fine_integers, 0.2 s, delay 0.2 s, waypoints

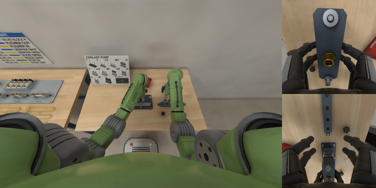R 468 -201 181, 0 0 -100, -100 0 0, 73, tips 19 -45 146, 18 45 146, -18 45 147, -18 -45 147. L 473 0 138, 0 0 -100, 100 0 0, 49, tips 18 32 146, 18 -33 146, -18 -33 146, -18 32 146. Base. Head 0 60. Camera 101 -1 857, 50 0 -87, 0 -100 0
46787,-20104,18143,22262,-22156,-54,7338,1851,-4476,14609,1842,4461,14623,-1842,4476,14696,-1842,-4484,14691,47255,9,13779,22172,22232,44,4884,1833,3208,14610,1842,-3276,14615,-1842,-3278,14628,-1842,3213,14645,0,0,0,-12,10459

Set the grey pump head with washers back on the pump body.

46699,-20135,18157,22233,-22189,-46,7413,1850,-4492,14608,1842,4546,14621,-1842,4468,14703,-1842,-4475,14698,47172,-49,13640,22262,22240,27,3392,1836,-400,13147,1842,1724,12144,-1842,1686,12140,-1842,-1704,12191,-13,2,-4,1,10444
